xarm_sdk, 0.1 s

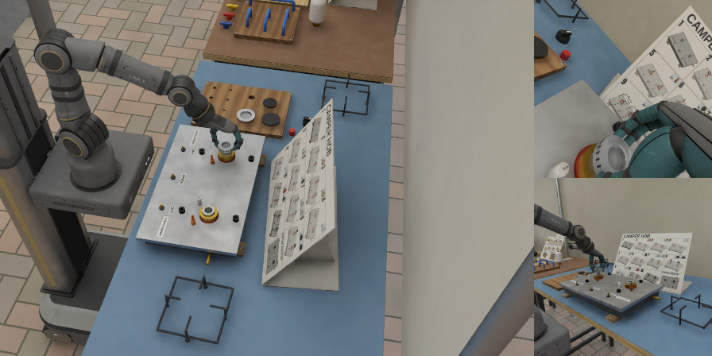R 443 67 92, 1 0 -100, 100 1 1, 38, tips 13 13 104, 20 64 105, 5 65 105. Base. Camera 713 -1008 1229, -9 65 -76, 98 17 3
arm.set_servo_cartesian([443.0, 66.9, 92.3, 179.3, -0.2, 90.3])
arm.set_gripper_position(401)
arm.move_thumb(13.0, 13.5, 104.4)
arm.move_index(19.8, 63.5, 105.3)
arm.move_middle(5.3, 64.7, 105.4)
base.move(0.0, 0.0, 0.0)

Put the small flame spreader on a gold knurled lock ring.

arm.set_servo_cartesian([443.2, 66.8, 88.5, 179.3, -0.2, 90.3])
arm.set_gripper_position(247)
arm.move_thumb(13.9, 26.6, 102.3)
arm.move_index(19.1, 57.2, 104.5)
arm.move_middle(5.3, 58.1, 103.2)
